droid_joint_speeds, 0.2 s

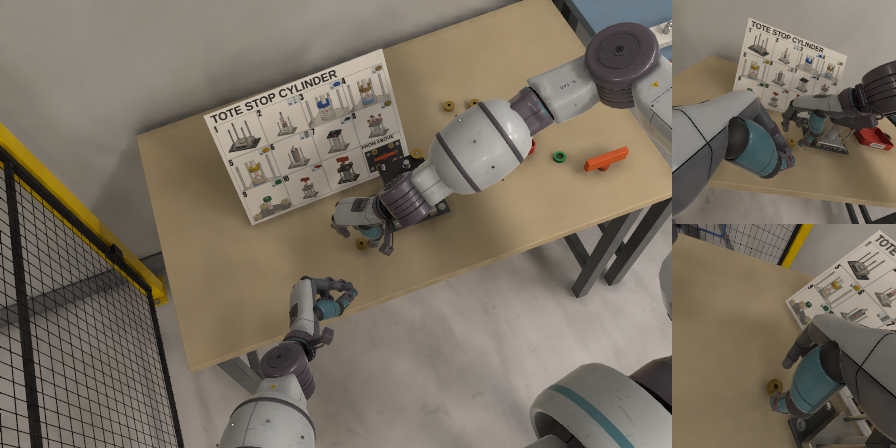R joints 113 11 -112 93 48 -49 72, 710 211 47, 0 0 -100, 85 53 0, 26, tips 21 26 153, 22 90 154, 9 54 93. L joints -9 99 1 120 1 6 136, 579 315 143, 3 -77 -64, -100 -3 0, 0, tips 25 -49 153, 25 -64 155, 9 -56 79. Torso joints 452. Base. Camera 121 445 1350, 44 -14 -89, -52 -85 -12

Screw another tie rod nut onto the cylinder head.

[-0.08, 0.02, -0.01, -0.02, -0.09, 0.02, 0.02, 0.78, 0.000, 0.000, 0.000, 0.000, 0.000, 0.000, 0.000, 0.000, 0.000, -0.02, 0.00, 0.02, 0.00, 0.00, 0.00, 0.00, 1.00, 0.000, 0.000, 0.000, 0.000, 0.000, 0.000, 0.000, 0.000, 0.000, 0.000, 0.000, 0.000, 0.00]
